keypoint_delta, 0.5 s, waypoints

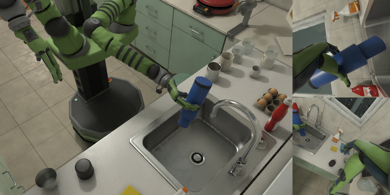R -339 592 643, 0 100 0, 67 0 -74, 118, tips 15 -28 141, 23 110 144, 6 110 144. L 236 870 729, 95 22 -23, 16 29 94, 77, tips 16 5 145, 24 -87 144, 6 -88 144. Camera 1046, 0 76 65, 100 -1 0

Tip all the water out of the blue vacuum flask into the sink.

R500500500500500500500499500 L509482507466562458491529504t501472503i497528495m500515496
